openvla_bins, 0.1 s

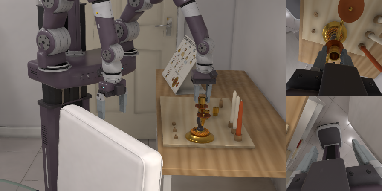R -114 62 1559, -2 95 32, -70 22 -68, 94. L 245 15 1750, -2 95 32, 99 -1 11, 38. Base. Camera 751, 2 -95 -32

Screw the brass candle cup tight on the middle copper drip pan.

128 128 128 128 128 128 255 128 128 128 129 100 118 104 128 128 128
